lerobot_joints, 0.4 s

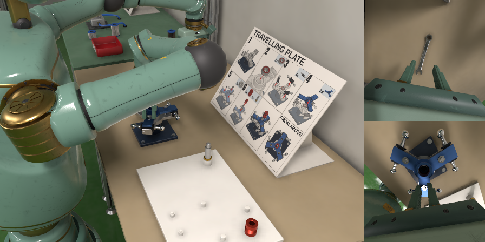R joints 113 7 -102 110 -108 90 5, 364 33 86, 0 1 -100, 94 -35 -1, 16. L joints 111 29 -119 48 143 -96 141, 646 329 94, 0 -1 -100, -99 -13 0, 44. Torso joints 280. Base. Camera 107 -796 640, 33 76 -56, 92 -40 0
{"right_j1.pos": 112.5, "right_j2.pos": 6.7, "right_j3.pos": -102.1, "right_j4.pos": 109.8, "right_j5.pos": -107.9, "right_j6.pos": 90.0, "right_j7.pos": 4.9, "right_grip.pos": 15, "left_j1.pos": 111.4, "left_j2.pos": 29.5, "left_j3.pos": -118.7, "left_j4.pos": 48.0, "left_j5.pos": 142.6, "left_j6.pos": -96.4, "left_j7.pos": 140.6, "left_grip.pos": 40, "t1.pos": 280.1, "forward.pos": 0.0, "left.pos": 0.0, "turn_left.pos": 0.0}

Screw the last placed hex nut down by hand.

{"right_j1.pos": 112.7, "right_j2.pos": 6.4, "right_j3.pos": -102.3, "right_j4.pos": 109.7, "right_j5.pos": -108.1, "right_j6.pos": 90.1, "right_j7.pos": 5.0, "right_grip.pos": 8, "left_j1.pos": 111.3, "left_j2.pos": 29.4, "left_j3.pos": -118.7, "left_j4.pos": 47.8, "left_j5.pos": 142.7, "left_j6.pos": -96.4, "left_j7.pos": 140.6, "left_grip.pos": 40, "t1.pos": 280.1, "forward.pos": 0.0, "left.pos": -0.1, "turn_left.pos": 0.0}
